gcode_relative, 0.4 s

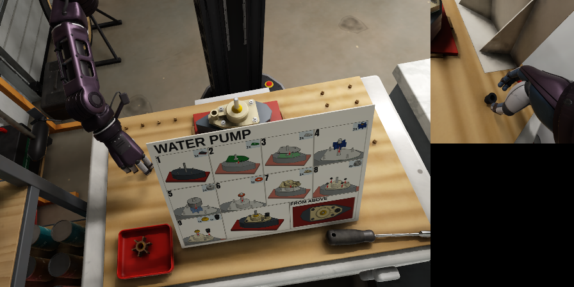R 476 -477 71, 0 0 -100, 93 36 0, 36, tips 12 15 104, 20 63 105, 5 64 106, -8 34 56, -18 33 51. Base. Camera 851 -339 737, -46 7 -88, 35 93 -11

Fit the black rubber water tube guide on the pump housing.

G91 G1 X1.0 Y0.9 Z-26.6 A0.0 B0.0 C0.0 S36.1
